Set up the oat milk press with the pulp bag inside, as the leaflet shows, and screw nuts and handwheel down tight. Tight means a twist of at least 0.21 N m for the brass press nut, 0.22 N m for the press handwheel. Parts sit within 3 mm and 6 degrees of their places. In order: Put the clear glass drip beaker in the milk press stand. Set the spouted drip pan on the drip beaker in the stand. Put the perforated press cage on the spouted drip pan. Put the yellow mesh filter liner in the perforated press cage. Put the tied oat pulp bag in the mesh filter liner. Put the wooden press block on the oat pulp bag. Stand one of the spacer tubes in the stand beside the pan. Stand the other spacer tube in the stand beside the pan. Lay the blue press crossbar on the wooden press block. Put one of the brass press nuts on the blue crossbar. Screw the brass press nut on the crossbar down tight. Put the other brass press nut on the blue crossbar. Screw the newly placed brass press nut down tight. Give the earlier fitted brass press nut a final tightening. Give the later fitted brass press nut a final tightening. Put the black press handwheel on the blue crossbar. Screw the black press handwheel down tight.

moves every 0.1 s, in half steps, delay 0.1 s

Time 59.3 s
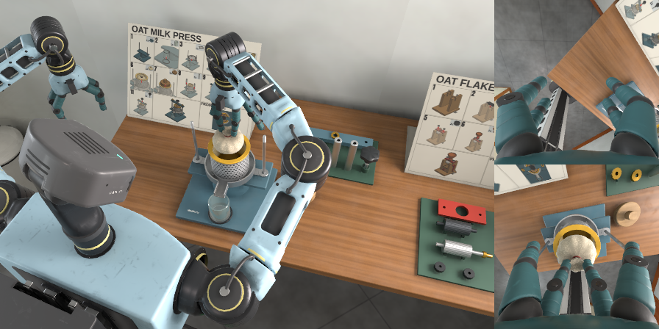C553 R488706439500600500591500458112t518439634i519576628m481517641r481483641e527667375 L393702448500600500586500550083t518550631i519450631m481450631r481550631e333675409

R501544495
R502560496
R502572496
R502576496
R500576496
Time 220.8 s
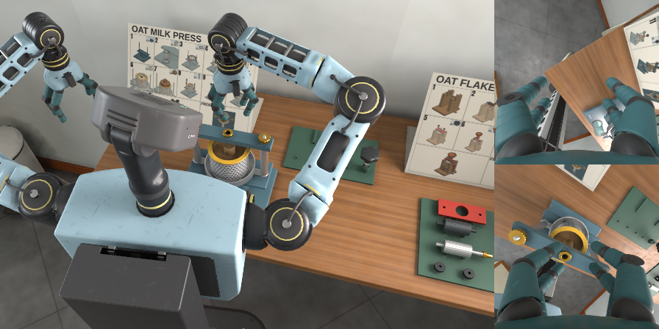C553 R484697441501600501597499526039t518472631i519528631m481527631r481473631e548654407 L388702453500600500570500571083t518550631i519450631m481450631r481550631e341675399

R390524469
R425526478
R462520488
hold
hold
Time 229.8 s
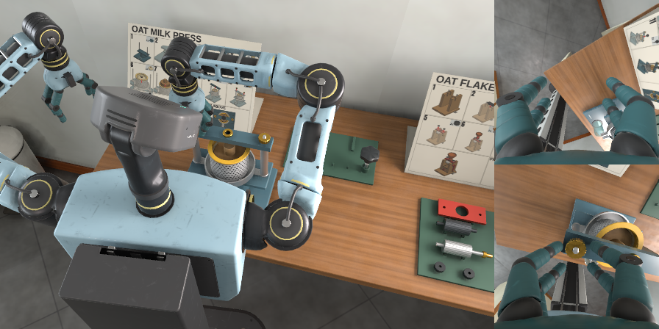C553 R464708437500600500600500503036t519474631i519526632m481525631r481475631e537655412 L388702453500600500570500571083t518550631i519450631m481450631r481550631e341675399

Rt500503499i500494498m500495499r500505499
Rt500511495i500483493m500484493r500516493
R504500495500502500500t499521490i500470484m500473485r500527485
R502498496500504500500t499527487i500463478m500467479r500533479
R501498495500510500500m500477485r500523485
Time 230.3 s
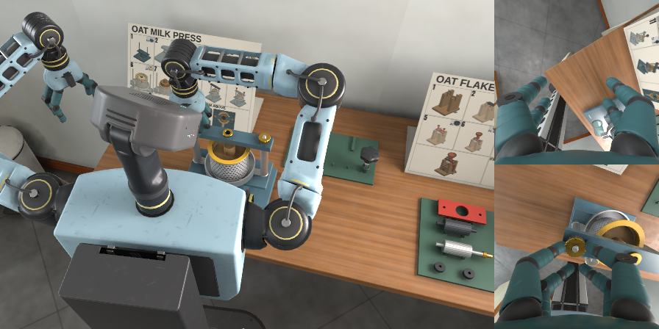C553 R464708436500600500600500502022t519480630i519518630m481505626r481495626e537655412 L388702453500600500570500571083t518550631i519450631m481450631r481550631e341675399

R500496496500514500500t500527487i500463478m500477485r500523485
R501496495500514500500
hold
hold
hold
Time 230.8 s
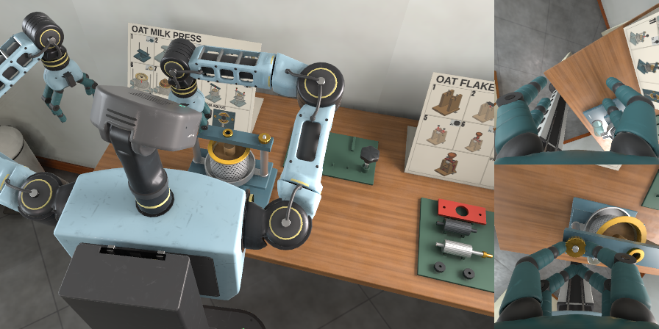C553 R463708436500600500600500494021t519480630i519517630m481505626r481495626e537655412 L388702453500600500570500571083t518550631i519450631m481450631r481550631e341675399

hold
R502498496501512502500
R500498496501522502500
R500496496501522502500
hold
hold
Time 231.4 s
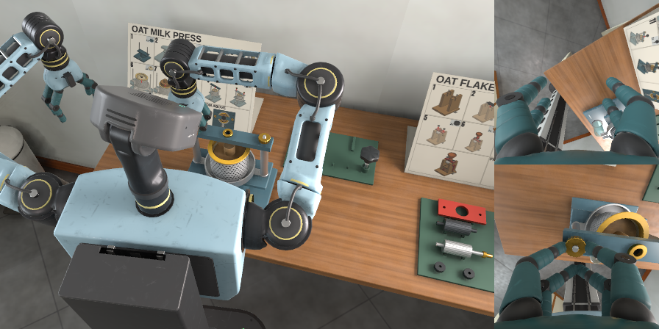C553 R463708436499600500599501485021t518480630i519517630m481505626r481495626e536654412 L388702453500600500570500571083t518550631i519450631m481450631r481550631e341675399

hold
hold
R501498497500512500500
R499498498500522500500
R499498498500522500500
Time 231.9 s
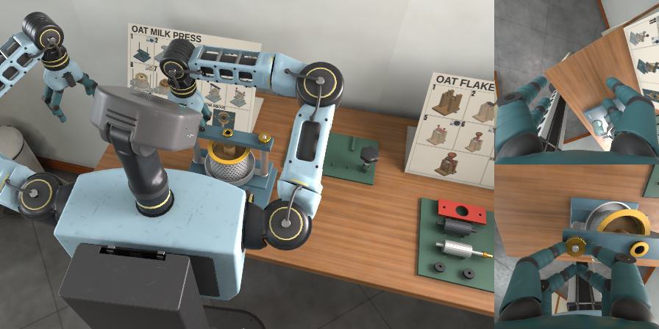C553 R463708436499600500598501480021t518480630i519517630m481505626r481495626e536654412 L388702453500600500570500571083t518550631i519450631m481450631r481550631e341675399

hold
hold
hold
hold
R502498496502510499500
R501498497500514500500
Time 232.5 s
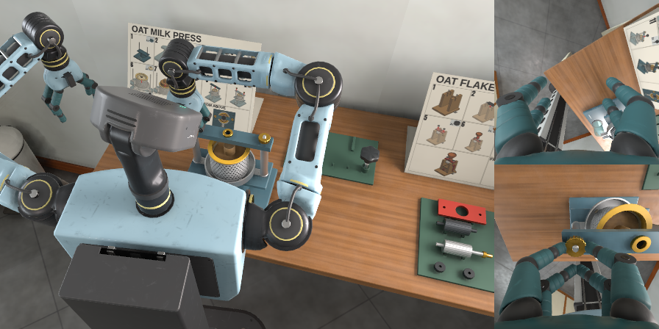C553 R462708436500600500596500474021t518480630i519517630m481505626r481495626e536654412 L388702453500600500570500571083t518550631i519450631m481450631r481550631e341675399

R501498497500514500500
hold
hold
hold
R502498499501508502500i499463478
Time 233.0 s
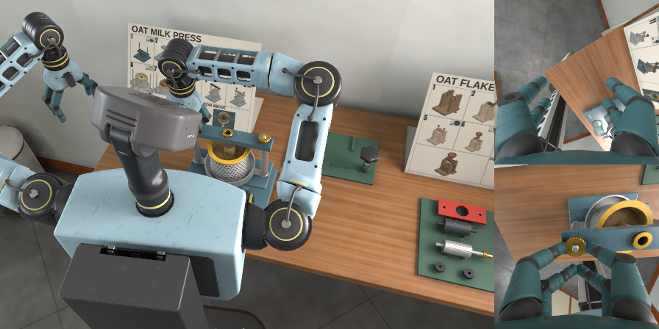C553 R462708436500600500595500468021t518480630i519517630m481505626r481495626e535654412 L388702453500600500570500571083t518550631i519450631m481450631r481550631e341675399

R502498499501514502500i499463478
Ri499463478
R501498497502510499500t501527488i498463478
Ri498463478
Ri498463478
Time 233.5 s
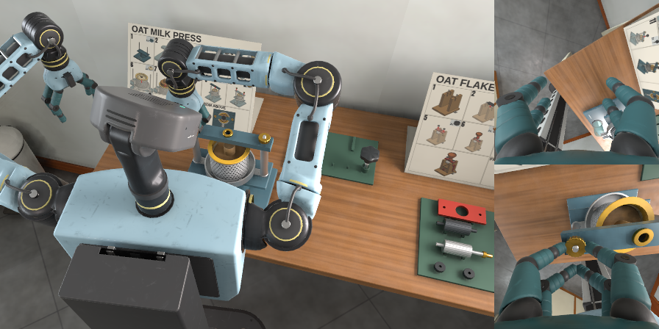C553 R462708436500600500593500463021t518480630i519517630m481505626r481495626e535653412 L388702453500600500570500571083t518550631i519450631m481450631r481550631e341675399

Ri498463478
Ri498463478
Ri498463478
R503496498i498463478
Ri498463478
Ri498463478
R504496495i498463478
Ri498463477
Ri497463478
Ri497463478
Ri497463478
R502496496500504500500i497463478
R502496496500510500500i497463478
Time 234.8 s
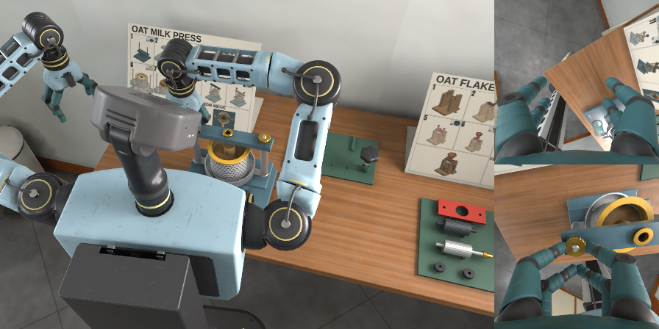C553 R462708436500600500593500463021t518480630i519517630m481505626r481495626e535653412 L388702453500600500570500571083t518550631i519450631m481450631r481550631e341675399

R501496497500514500500i497463478
Ri497463478
Ri497463478
Ri497463478
Ri497463478
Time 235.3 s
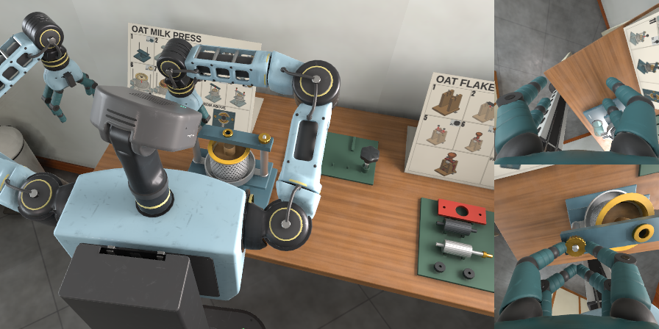C553 R462708436500600500591500458021t518480630i519518630m481505626r481495626e535653412 L388702453500600500570500571083t518550631i519450631m481450631r481550631e341675399

Ri497463478
Ri497463477
R503496498501508502500i496463477
R503496498501512502500i496463477
R503496498500512500500i496463478
Ri496463478
Ri496463478
Ri496463478
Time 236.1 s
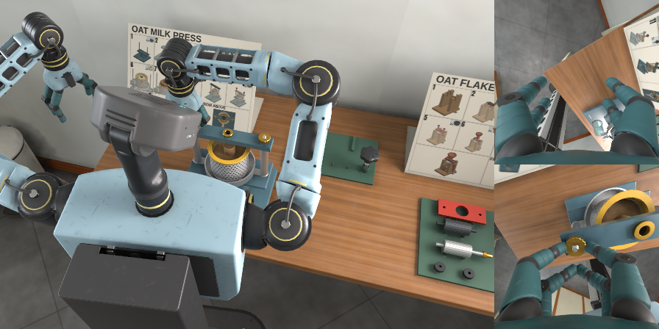C553 R462708437500600500589500454021t518480630i519517630m481505626r481495626e535653412 L388702453500600500570500571083t518550631i519450631m481450631r481550631e341675399

Ri496463477
Ri496463477
Rt501514495i497479491m500488493r500512493
R502496496503504501500t500501500i500500501m500501500r500501500
Rt500498500i500502500m500502500r500498500
Rt500496500i500504500m500504500r500496500
R503490498t500493500i500508499m500512502r500487502
R503474498500500500500t501492500i500508500m500515504r500484504
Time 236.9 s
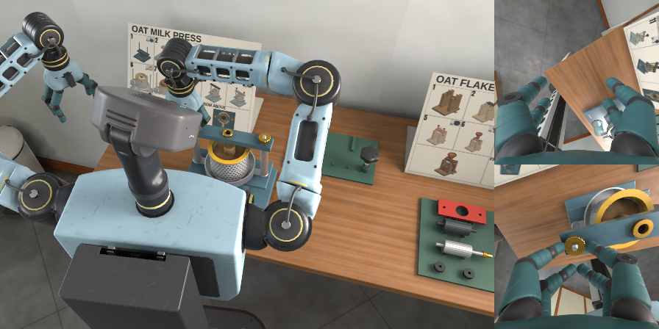C553 R462707436499600501588501453031t518475631i519522631m481510627r481490627e535652411 L388702452500600500570500571083t518550631i519450631m481450631r481550631e341675399

R510458497t501496500m500515504r500485504
R524444493t501500500i500502500m500511502r500490502
R555446483i500501500m500507501r500494501
R597456471m500504501r500496501e583488459
R633472461e616502444
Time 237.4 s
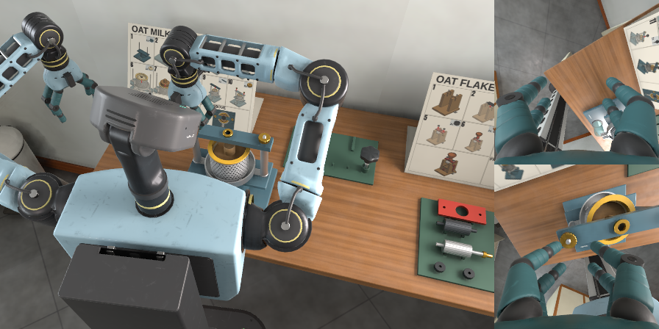C553 R469698435499600501588501453039t519472631i519527631m481526630r481474630e541649408 L388702453500600500570500571083t518550631i519450631m481450631r481550631e341675399

R657486454e634516428
R663502452e633532419
R660514454
R635524460
R599530470
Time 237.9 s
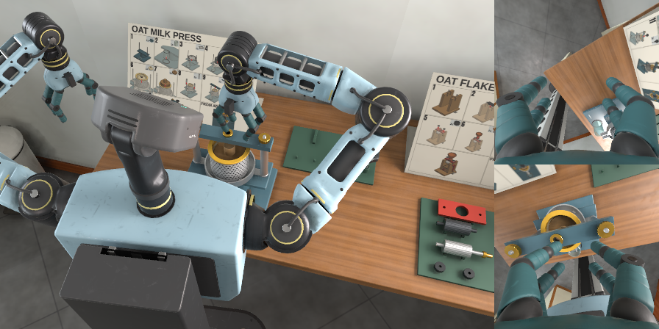C553 R500698426498600502588502453039t519472631i519528631m481527631r481473631e568656391 L388702452500600500570500571083t518550631i519450631m481450631r481550631e341675399

R560526480
R530516491
hold
hold
hold
